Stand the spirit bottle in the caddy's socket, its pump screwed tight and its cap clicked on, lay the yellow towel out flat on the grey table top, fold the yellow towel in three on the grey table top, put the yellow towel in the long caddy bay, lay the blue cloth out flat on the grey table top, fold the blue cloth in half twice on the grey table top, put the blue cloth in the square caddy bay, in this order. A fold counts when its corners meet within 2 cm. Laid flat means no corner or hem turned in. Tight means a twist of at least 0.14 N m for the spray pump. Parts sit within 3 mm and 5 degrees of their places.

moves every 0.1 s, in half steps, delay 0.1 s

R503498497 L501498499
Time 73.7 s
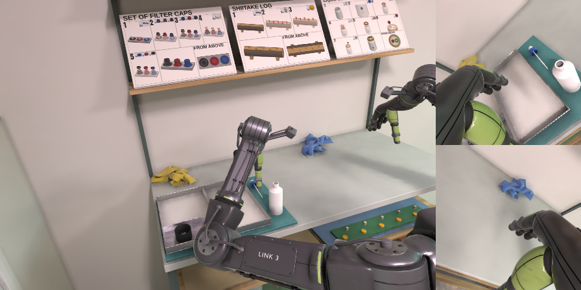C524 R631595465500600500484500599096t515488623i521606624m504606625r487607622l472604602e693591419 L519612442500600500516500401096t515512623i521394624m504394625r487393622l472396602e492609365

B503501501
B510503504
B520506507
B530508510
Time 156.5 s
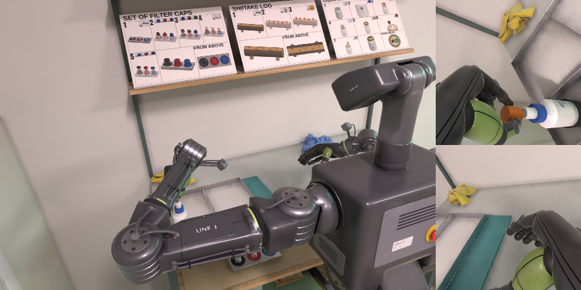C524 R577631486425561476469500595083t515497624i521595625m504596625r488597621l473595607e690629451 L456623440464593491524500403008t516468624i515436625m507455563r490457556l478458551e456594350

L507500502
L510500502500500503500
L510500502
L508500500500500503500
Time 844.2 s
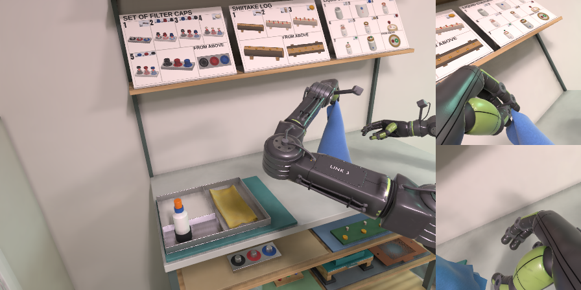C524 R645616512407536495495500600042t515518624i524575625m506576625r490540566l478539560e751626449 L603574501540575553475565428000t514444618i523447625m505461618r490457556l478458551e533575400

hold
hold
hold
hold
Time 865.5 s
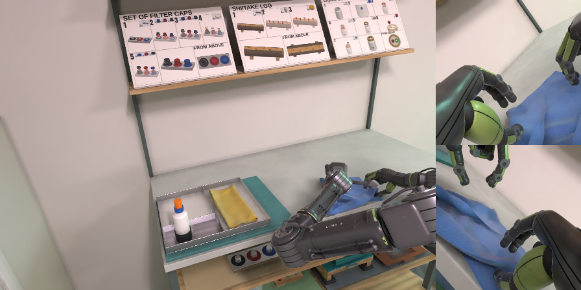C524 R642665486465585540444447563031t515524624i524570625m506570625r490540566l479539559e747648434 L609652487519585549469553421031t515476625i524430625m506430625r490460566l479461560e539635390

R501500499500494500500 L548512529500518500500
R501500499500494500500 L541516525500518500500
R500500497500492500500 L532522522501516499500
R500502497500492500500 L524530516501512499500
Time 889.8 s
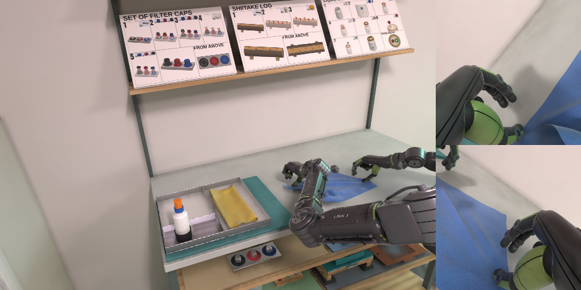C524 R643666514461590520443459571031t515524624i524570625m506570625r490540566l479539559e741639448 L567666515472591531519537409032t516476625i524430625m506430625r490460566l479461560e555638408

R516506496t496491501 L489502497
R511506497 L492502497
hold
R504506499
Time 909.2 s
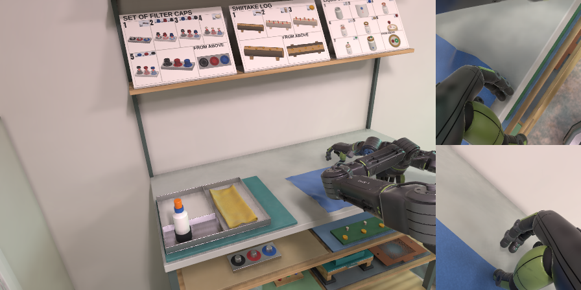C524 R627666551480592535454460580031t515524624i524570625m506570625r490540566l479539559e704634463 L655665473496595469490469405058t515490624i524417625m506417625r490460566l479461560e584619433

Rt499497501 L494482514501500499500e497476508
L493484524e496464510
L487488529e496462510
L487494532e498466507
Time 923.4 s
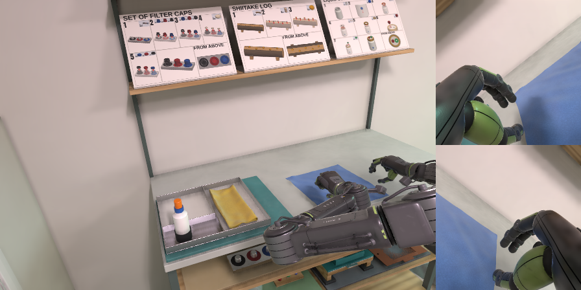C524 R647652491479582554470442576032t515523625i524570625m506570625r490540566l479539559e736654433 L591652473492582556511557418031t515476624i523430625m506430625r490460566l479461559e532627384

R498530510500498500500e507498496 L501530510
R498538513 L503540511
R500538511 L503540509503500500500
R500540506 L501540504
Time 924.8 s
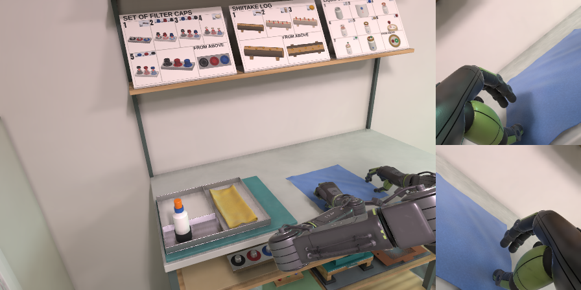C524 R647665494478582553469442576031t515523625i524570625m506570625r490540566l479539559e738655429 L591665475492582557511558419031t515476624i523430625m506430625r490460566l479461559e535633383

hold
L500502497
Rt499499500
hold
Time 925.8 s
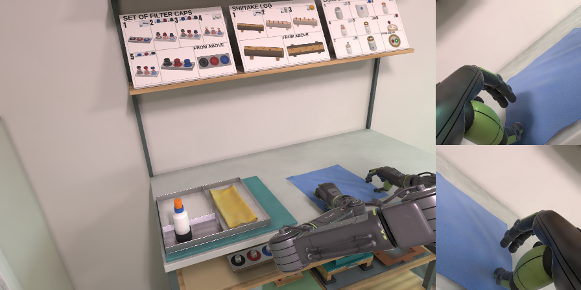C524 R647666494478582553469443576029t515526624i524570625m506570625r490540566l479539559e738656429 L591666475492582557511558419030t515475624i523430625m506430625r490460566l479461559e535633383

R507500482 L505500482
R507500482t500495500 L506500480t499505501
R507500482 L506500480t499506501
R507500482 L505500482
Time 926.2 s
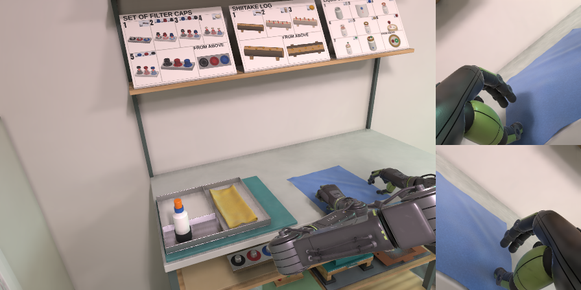C524 R648666490478582553469442576029t515526623i524570625m506570625r490540566l479539559e740656427 L592666472492582557511558419029t515474624i523430625m506430625r490460566l479461559e535634381

R506500483t500495501 L504502485
R504500487 L504502487t500507500
R503500492t499494502 L504502490
hold
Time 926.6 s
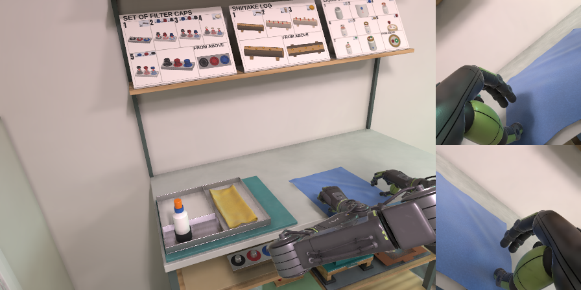C524 R649666487478582553469442576030t515525623i524570625m506570625r490540566l479539559e741656425 L593666469492582557511558419030t515474624i523430625m506430625r490460566l479461559e534634380

Lt500507501
hold
Rt500493501 Lt500507501
R500496500 L500496497t500508501
R500488497503500500500 L500486497503500500500
R500480492507500502500t500493501 L502478493507500502500t500507501
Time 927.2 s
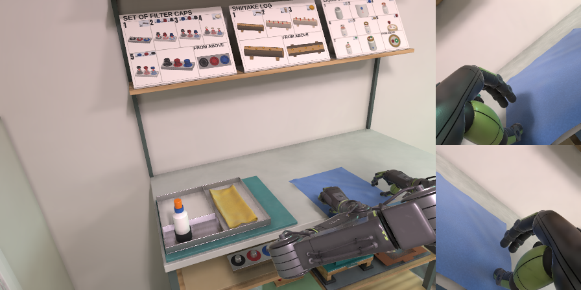C524 R649665487478582553469442576031t515524625i524570625m506570625r490540566l479539559e741656425 L593665468492582557511558419032t515476624i523430625m506430625r490460566l479461559e534634379

R503478483514500506500t500497500 L504478485514500503500t500501501
R508482473520500509500t500503499 L508482473523500503500t500495500
R515486461525500509500t500505499 L513488459527500502500
R518494452528502512500t500505499e528502440 L515494452530500505500t500495499e508522465
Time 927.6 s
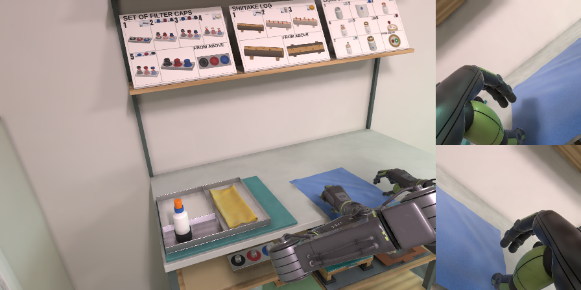C524 R650661484476576561471435570036t515519625i524570625m506570625r490540566l479539559e743657421 L594661465491575565510566425036t515481625i523430625m506430625r490460566l479461559e534636376

R518504452529502513500 L514504451532500505500
R515516458531500512500 L512516458532500505500
R510526465530500510500 L510528465530500505500
R506534475522498509500 L507534476525500503500
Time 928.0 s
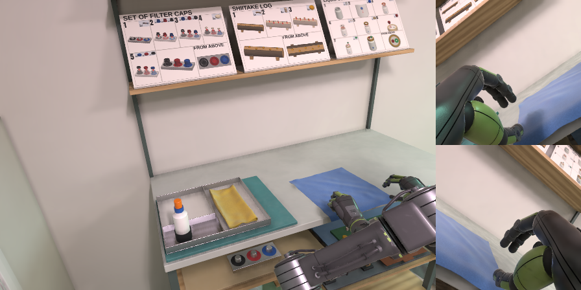C524 R654661475471559575478419555031t515524624i524570625m506570625r490540566l479539559e748657407 L596662456489558580508581442031t515476624i523430625m506430625r490460566l479461559e536641368

R502538487514498506500 L503536489516500502500
R499534501508500503500 L500532503507500502500
R497522511 L496520513e505504511
R497510514 L496510513
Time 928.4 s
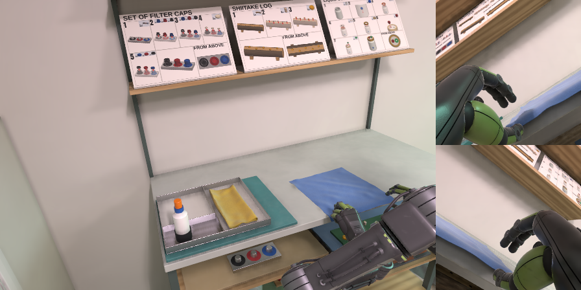C524 R654669472467547582482412544031t515524624i524570625m506570625r490540566l479539559e748658403 L597669453488547587506588453031t515476624i523430625m506430625r490460566l479461559e540645365

hold
hold
hold
R500498500 L499498501
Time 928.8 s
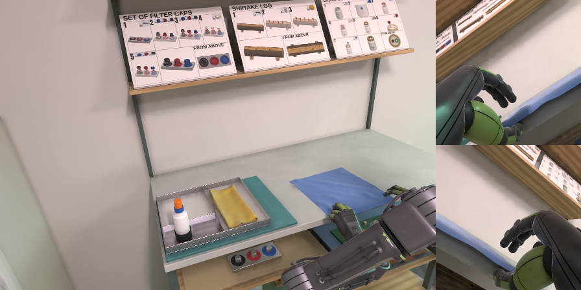C524 R653670474467547582482412544031t515524624i524570625m506570625r490540566l479539559e747659403 L597670455488547587506588453031t515476624i523430625m506430625r490460566l479461559e540645367

R499498504 L499498504
R498498507 L498498507
R497498508 L498498510
R497496508 L498496510
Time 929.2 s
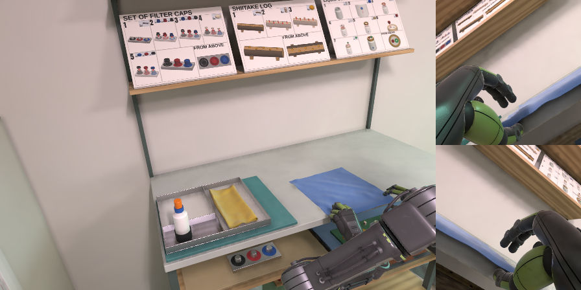C524 R653670474468547582482412544031t515524624i524570625m506570625r490540566l479539559e747659404 L596670456488547587506588453031t515476624i523430625m506430625r490460566l479461559e540645367

R498496507 L498496507
R499494504 L499494504
R499492504 L499494504
R499490504 L500492503
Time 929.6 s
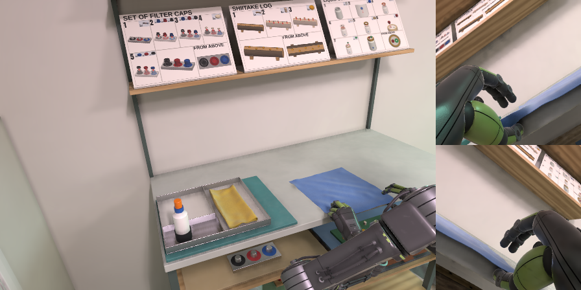C524 R653669476468547582482412544031t515524624i524570625m506570625r490540566l479539559e746659404 L596669457488547587506588453031t515476624i523430625m506430625r490460566l479461559e540645368

R500488503 L500488503
R499488501 L499486501
R499488501 L499486501
R500488503 L501488501
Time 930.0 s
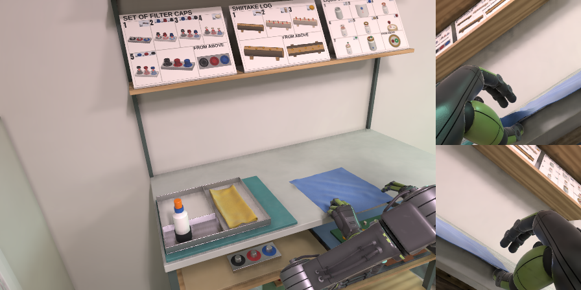C524 R652667476468547582482412544031t515524624i524570625m506570625r490540566l479539559e746659405 L596667458487547587506588453031t515476624i523430625m506430625r490460566l479461559e539644368

R501488501 L501488501
R501488501 L500488500
R500488503 L499490501
R500488503 L500490503
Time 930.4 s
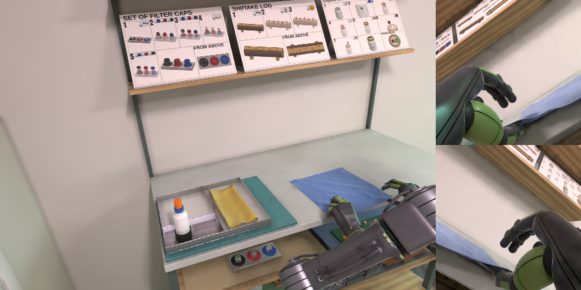C524 R652665477467547582482412544031t515524624i524570625m506570625r490540566l479539559e746659405 L596665458488547587506588453031t515476624i523430625m506430625r490460566l479461559e539644368

R499490504 L499490504
R497494506 L497492506
R497496506 L498494507
R499496504
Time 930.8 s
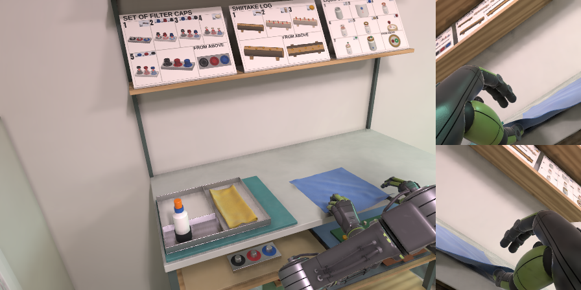C524 R652663478468547582482412544031t515524624i524570625m506570625r490540566l479539559e746659406 L595663459488547587506588453031t515476624i523430625m506430625r490460566l479461559e538643368

hold
L500498500
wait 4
R500500500 L500500500
hold
hold
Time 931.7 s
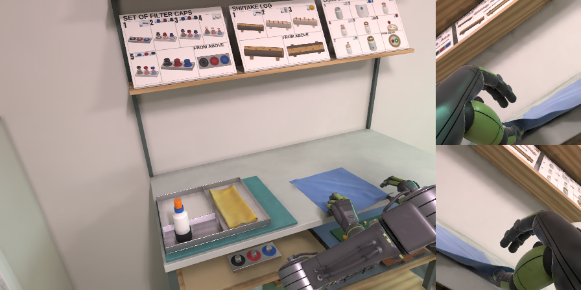C524 R652663478468547582482412544031t515524624i524570625m506570625r490540566l479539559e746659406 L595663460487547587506588453031t515476624i523430625m506430625r490460566l479461559e538643369

hold
R500498503493500498500m500499500 L500498503493500498500m500501500
R500498506486500494500t500503499i500497499m500498499r500500499 L500498506486500497500t500496499i500501500m500502499r500500499
R498498507480500491500t500502500i500499500m500498500r500501500 L500498506477500497500t500501500i500499500m500501500e491486511
R498500507473500490500t500505499i500497499m500497499r500500499 L498498507472500497500t500493499i500503500m500503499r500500499l500500499
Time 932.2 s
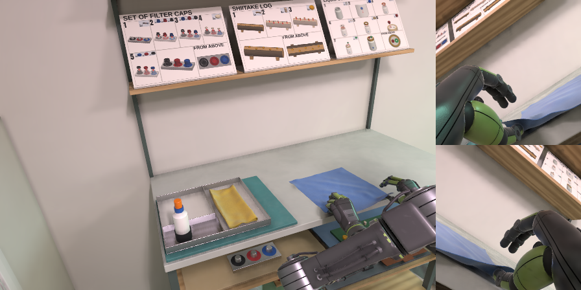C524 R652663479468552579480415548030t515524624i524569625m506569625r490540566l479539559e746659407 L595663460488552585507585449030t515475624i523431625m506431625r490460566l479461559e538642369

R498500507472500488500t500502501i500499501m500498501r500500501 L497498506470500495500t500499500m500502500r500500501l500500501
R497502506472500488500t500506499i500497499m500497499r500500499l500500499 L499500504470500495500t501492498i500504499m500504499r500500499l500500499
R498502507472500488500t500500501i500499501m500499501r500500501l501500500e492494541 L500502506469500497500t500500501i500502500m500501501r500500501l500500501
R497500506472500488500t500507499i500496499m500496499r500500499l500500499 L498500507472500497500t501493499i500503500m500503500r500500499l500500499
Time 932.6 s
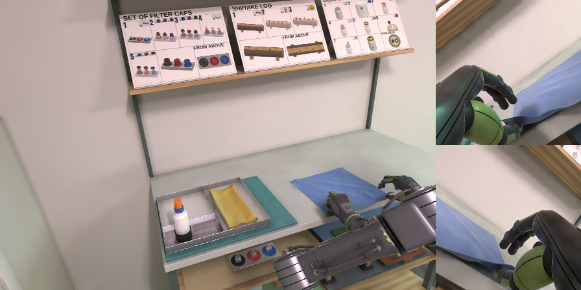C524 R651664480474569567474428564023t515528624i524567625m506566625r490540566l479539559e744659411 L595664461490569572510572432023t515471623i523434625m506434624r490460566l479461559e535639372

R499498504476500490500t500498500i500501500m500501500r500500501l500500501 L500498506476500495500t499503501i500500501m500500501r500500501l500500501
R500498503483500494500t500498500i500501500m500501500 L500500503480500497500
R500498500490500498500t500496501
L501498499497500500500
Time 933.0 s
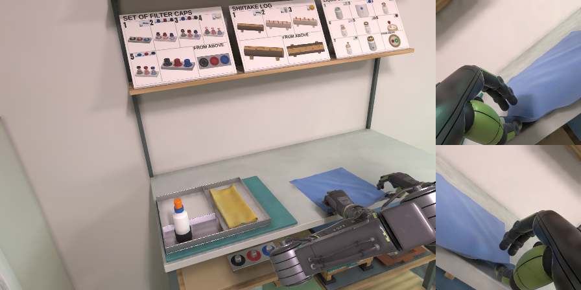C524 R651665481479581554469442575021t515530624i524566625m506565625r490540566l479539560e742658419 L594665462492581557512558419021t515470624i523435625m506435625r490460566l479461560e534636376

R501496499500500500500 L501498499
hold
R500498500
hold
R500500497t500504500i500499500m500499500r500500499 Lt500498500i500502500m500502500r500500499
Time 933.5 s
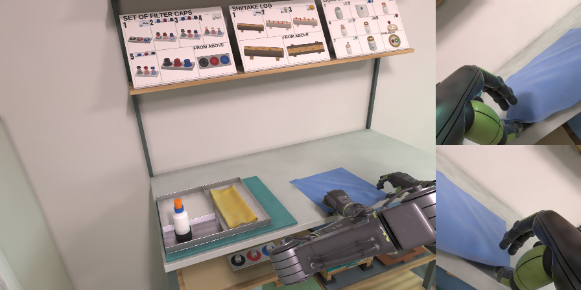C524 R651665481479582553469443576023t515528624i524566625m506566625r490540567l479539560e742658420 L595665462492582556512557419023t515472624i523434626m506435625r490460566l479461560e534636376

R501500496t501511498i499495499m500495499r500500498l500500498 L501500496t501490498i500506499m500505498r500500498l500499498
R503502494t500504500i500495500m500495500r500500499l501500500 L502502493t500496501i500505500m500504500r500500499l500499500
R503502494 L502502493t500501500i500501500m500501500
R503502494t499501501i501497501m500496501r500500501l500500501 L500502494t500494498i500504499m500504499l500501500
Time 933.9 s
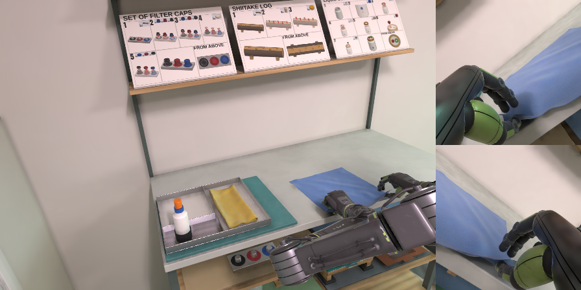C524 R651665480479582553469443576012t516534624i523562625m506561625r490540565l479539559e742658419 L595666461492582556512557419013t515467624i523439625m506439625r490460565l479460559e534636376

R502502493t500501500i500499500m500499500 L500502494t500497500i500503500m500503500r500500501l500501500
Rt501513496i499494498m500494498r500500499l500500498 L501500496t501490498i499505499m500504499r500500499l500500499
R501500496t500506498i499496499m500497499r500500499l500500499 Lt502481493i498510496m499509496r500500497l501499498
Rt501511496i499494498m499494497r500500498l500500498 Lt500501500i500501500m500501500r500500501l501500500
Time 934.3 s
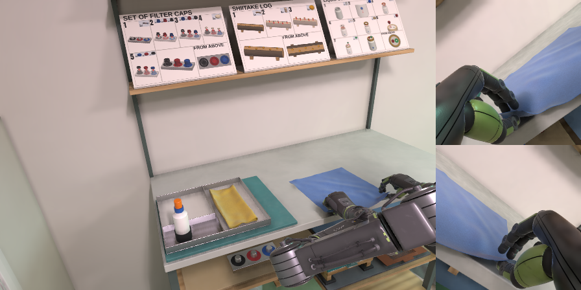C524 R651666479479582553469443576002t516540623i523558624m506557624r490540565l479539559e743658418 L595666461492582556512557419002t516460623i523444625m506443624r490460565l478461559e534636375

Rt501508497i499495499r500500497l501500497 Lt500496498i500503499m500502499r500500499l500500499
R500498500t501507498 Lt501488495i499508497m500505498r500499498l500500498
Ri500496499m500497499r500500497l501501497 Li499507498r500500497
Rt501509497i500495498m500495499r500500497 Lt501490496i499506498r500500497l501499498
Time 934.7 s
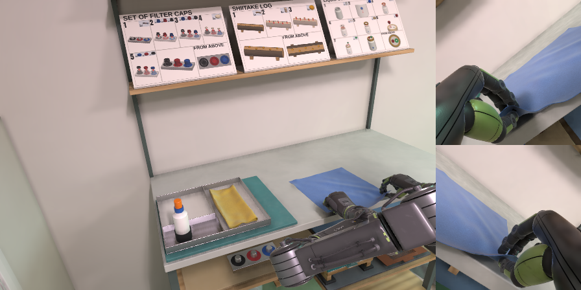C524 R652666479479582553469443576000t515541622i523556625m506556624r490540562l479539556e743658418 L595666461492582556512557419000t516458621i523445624m506446623r490459563l479460557e534636375

Rt501511496i499494498m500494498l500500498 Lm500504499r500500497l501499498
Ri499493498r500501497l500500498 Lt501490497l500499498
Rt501512496l500500498 Lr500500497l500500498
Rm500494497r500501498l500501498 Ll500500498
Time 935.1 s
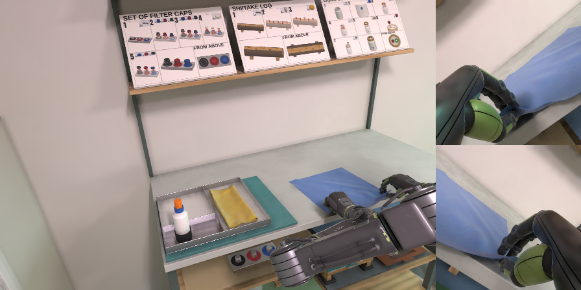C524 R652666479479582553469443576000t516541623i523556625m506556624r490540559l479540553e743658418 L595666461492582556512557419000t516457622i523445624m506446623r490460560l479459554e534636375

Rm500493497r500501498 Li499507498m499505498r500499498l500499498
Rt501513495i498492497l500501499 Li499508498l500499498
Rr499501499l500501499 Lt501490496r499499499
Rm499493497r499501499 Lm500506498r499499499
Lt501489496i498507497
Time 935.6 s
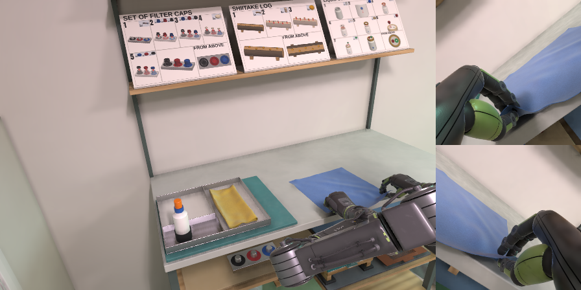C524 R652666479479582553469443576000t516541623i523556625m506555625r490542556l478541551e743658418 L595666461492582556512557419000t515457622i524446625m506447624r490458557l478459551e534636375

R500496500r500501499 L500496500r500499499
R499488504499500499500 L499490504r500499499
R497480508496500499500 L497482508497500500500e494484514
R497474514496500499500 L494474514494500500500i499508497
R495468521496500499500 L494468520494500500500
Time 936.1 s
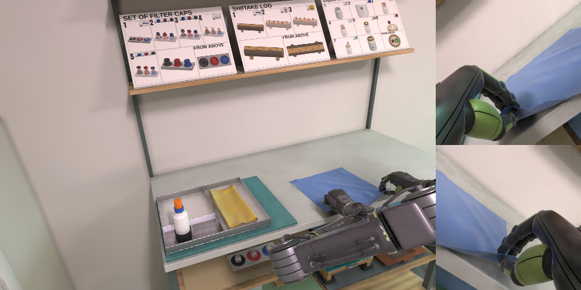C524 R651663481480583551469445577000t516541623i523556625m506555625r490543556l478542551e742658420 L594664462492583555512556418000t515457622i523446625m506447624r490457556l478459551e534635376

R493464524493500498500 L493464524494500500500
R491462525492500497500e478490549 L492460527493500498500t501488495m499506497
R490460530492500497500 L488458528490500498500
R490458532490500496500 L487458529489500500500
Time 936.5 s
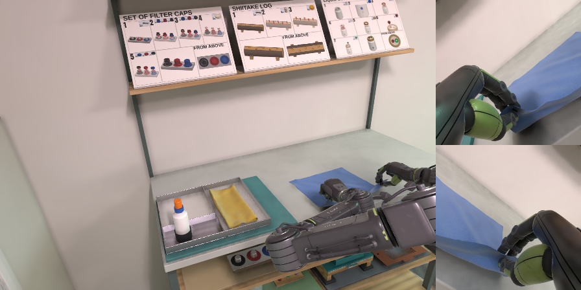C524 R649656486481586547468449580000t516541623i523556625m506555625r490543556l478542551e737656428 L592656467493586551512551415000t515457623i524447625m506447624r490457556l478459551e533630381

R488460534490500496500 L488462531487500498500
R488464534489500494500 L488466534489500497500
R487468535487500496500 L488470534487500498500
R484470535487500496500 L488474537487500498500e499466534
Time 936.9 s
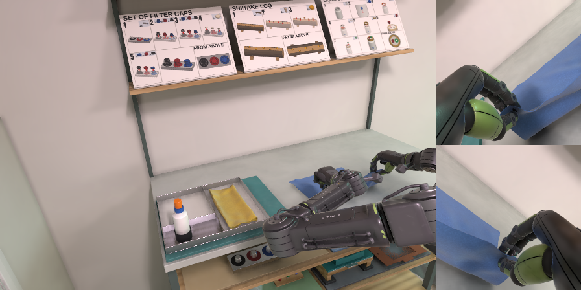C524 R647649494484590540466457584000t516541623i523556625m506555625r490543556l478542551e730653439 L589649475494590543513543411000t515457622i524447625m506447624r490457556l478459551e532624388

R485474539486500494500 L488474539484500498500
R484476541483500494500 L485476542483500497500
R484478544483500494500 L487480544483500497500
R484484544486500494500 L487486544484500498500
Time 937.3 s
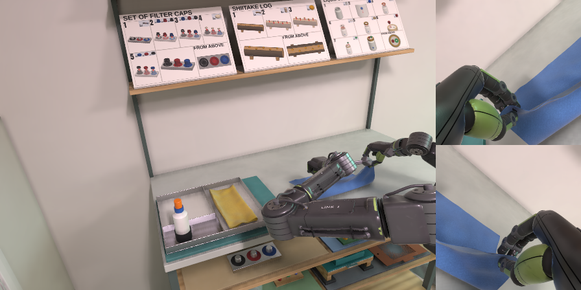C524 R643644502488595529465469588000t516541623i523556625m506555625r490543556l478542551e721648449 L586645483496595531513532406000t515457622i524447625m506447624r490457556l478459551e533618395

R485492542486500494500 L487490544484500498500
R485498542486500494500 L485494545483500497500
R484504544485500496500e468470528 L487500544483500497500
R482508545483500494500 L487506544484500498500
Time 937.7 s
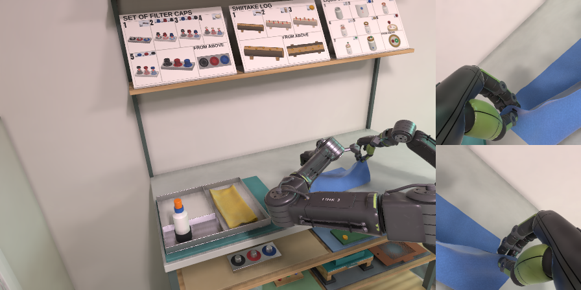C524 R640643512493598518463481591000t516541623i523556625m506555624r490543556l478542551e713643456 L583644493498598519514519403000t515457622i524447625m506447624r490457556l478459551e536614403

R485512545485500493500 L485512542484500498500
R485516542486500494500 L487516541484500498500
R487518538487500496500 L487516538484500498500
R487520535487500496500 L487520535487500498500
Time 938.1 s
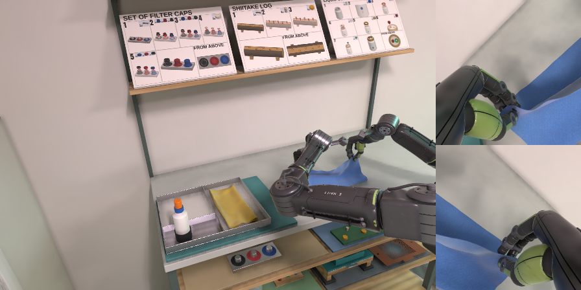C524 R636647521498600505463494593000t516541623i523556625m506555624r490543556l478542551e706637461 L580647502499600506514506401000t516457622i524447625m506447624r490457556l478459551e541612410

R490526535489500494500 L487524532487500498500
R490532532490500496500 L488530531487500498500
R490534530490500496500 L491532531489500500500
R488534528490500496500 L491534528490500498500
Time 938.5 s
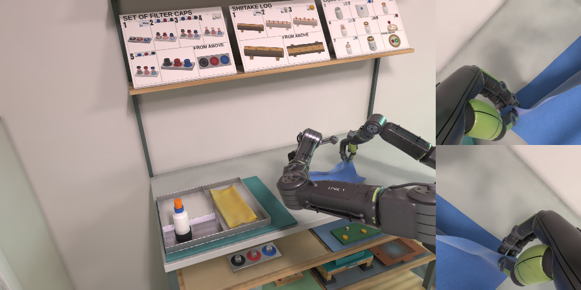C524 R634654528502600496462504593000t516541623i523556625m506555624r490543556l478542551e699633464 L577653509501600496514496401000t516457622i524446625m506447624r490457556l478459551e547611417

R490530524490500496500 L491532525490500498500
R493528518492500497500 L491530520492500500500t501489496
R496522513493500498500 L496524513493500501500
R498516507 L498516507494500500500
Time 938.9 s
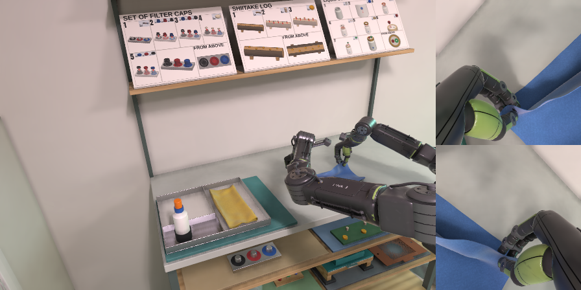C524 R632661533505599488462513592000t516541623i523556625m506555624r490543556l478542551e692629465 L575661514502599488513488402000t516457622i524446625m506447624r490457556l478459551e554612422

L501506501
hold
R501498499
hold
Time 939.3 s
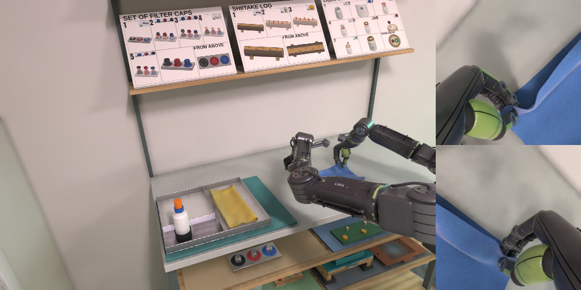C524 R631662534505599487463514592000t516541623i523556625m506555624r490543556l478542551e691628465 L575662515502599486513486402000t516457622i524446625m506447624r490457556l478459551e557612424

hold
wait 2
R501496496
hold
R503496497
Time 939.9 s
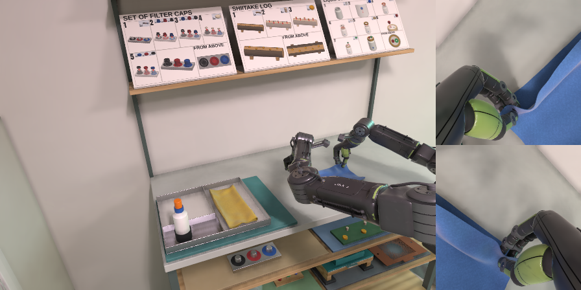C524 R631662534505599487463514592000t516541623i523556625m506555624r490543556l478542551e691628465 L575662515502599486513486402000t516457622i524446625m506447624r490457556l478459551e557613424

hold
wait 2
R500498497499500499500
hold
R500496497500500500500
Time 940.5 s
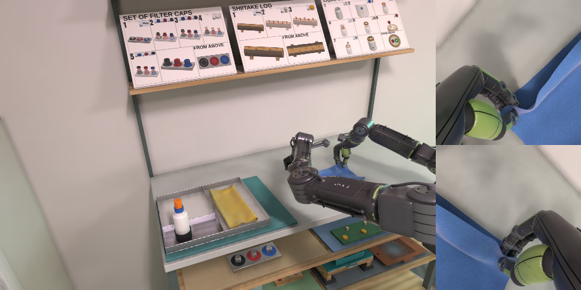C524 R631662534506599487463514592000t516541623i523556625m506555624r490543556l478542551e691628465 L575662515502599486513486402000t516457622i524446625m506447624r490457556l478459551e557613424

hold
R501498499
hold
hold
hold
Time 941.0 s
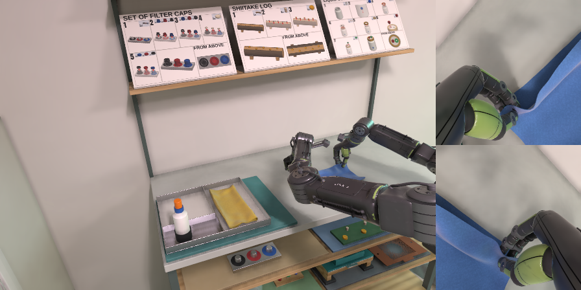C524 R631662534505599487463514592000t516541623i523556625m506555624r490543556l478542551e690628465 L575662515502599486513486402000t516457622i524446625m506447624r490457556l478459551e557613424

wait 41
R501500499 L500500500
R500504500 L499502501
R499506501 L499506504500498500500
R499506501 L497506503
